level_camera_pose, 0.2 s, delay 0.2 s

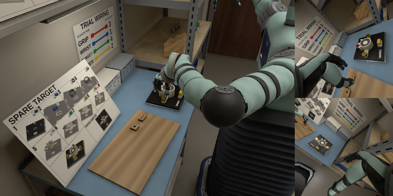R 350 278 1018, 30 94 -17, -81 34 48, 81, tips 13 -10 103, 18 89 104, 3 90 105. L 58 538 740, 0 100 0, 55 0 -84, 36, tips 13 -15 105, 21 -63 105, 6 -64 105. Base. Camera 712, 0 61 79, 100 0 0
R588570504530594483419534548081t500500500i500500500m500500500 L515634435500600500555500416036t500500500i500500500m500500500 B500500500

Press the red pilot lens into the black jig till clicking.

done
